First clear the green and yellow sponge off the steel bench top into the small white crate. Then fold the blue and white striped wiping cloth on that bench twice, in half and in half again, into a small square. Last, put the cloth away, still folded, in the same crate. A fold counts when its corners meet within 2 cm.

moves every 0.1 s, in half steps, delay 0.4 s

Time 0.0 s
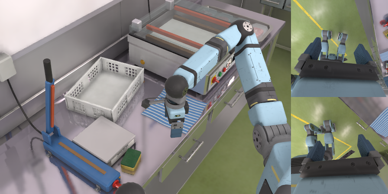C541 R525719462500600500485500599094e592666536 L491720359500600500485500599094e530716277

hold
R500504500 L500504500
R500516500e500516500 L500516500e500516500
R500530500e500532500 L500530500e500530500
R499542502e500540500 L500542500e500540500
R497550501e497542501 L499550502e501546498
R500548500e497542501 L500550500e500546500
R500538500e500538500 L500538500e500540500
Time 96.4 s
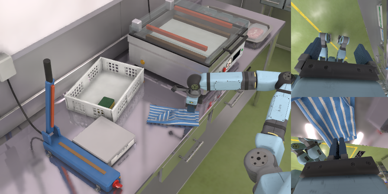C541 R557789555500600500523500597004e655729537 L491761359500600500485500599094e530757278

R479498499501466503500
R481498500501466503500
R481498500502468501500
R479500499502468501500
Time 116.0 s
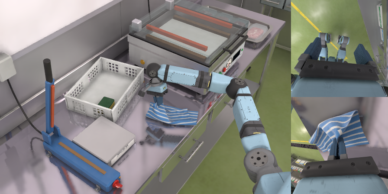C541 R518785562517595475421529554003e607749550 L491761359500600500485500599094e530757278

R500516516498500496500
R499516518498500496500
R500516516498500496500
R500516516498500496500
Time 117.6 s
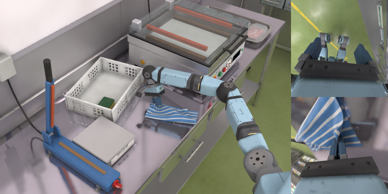C541 R517799576526591467426540554003e597754550 L491761359500600500485500599094e530757278

hold
R500500500500500500515
R500500500500500500509
hold
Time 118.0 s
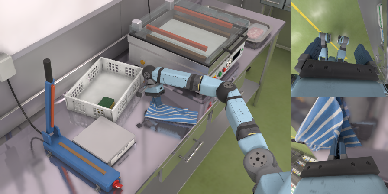C541 R517799576526591467426540554003e596754550 L491761359500600500485500599094e530757278

hold
hold
hold
R500500500500500500511
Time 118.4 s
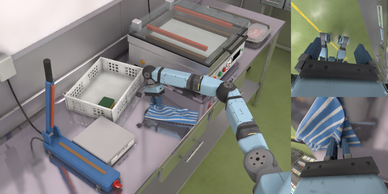C541 R517799576526591467426540554012e596754550 L491761359500600500485500599094e530757278

hold
hold
hold
hold
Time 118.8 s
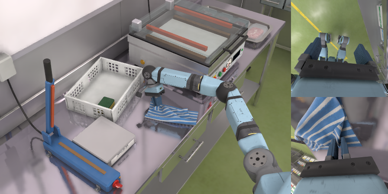C541 R517799576526591467426540554012e596754550 L491761359500600500485500599094e530757278

hold
hold
hold
R495500504502500504500
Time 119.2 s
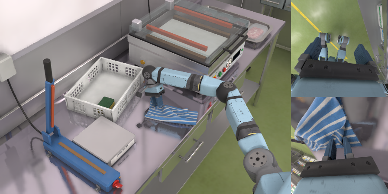C541 R517799576526591467426540554023e596754550 L491761359500600500485500599094e530757278

R489502510508500507500
R483502518513500510500
R476502521516500512500
R474500524516500512500
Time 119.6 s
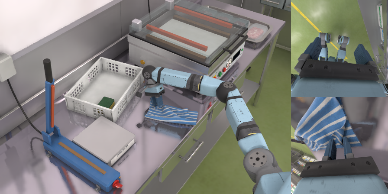C541 R517799576525591467426540554023e596754550 L491761359500600500485500599094e530757278

R475498527516500512500
R478496524516500512500
R484492519516500512500
R492482509511500509500
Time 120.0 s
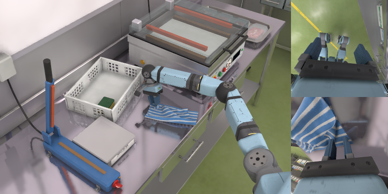C541 R513800580518596477423528557023e596754549 L491761359500600500485500599094e530757278

R500474504506500506500
R502470501504500505500
R502468501505500503503
R504470500505500503500
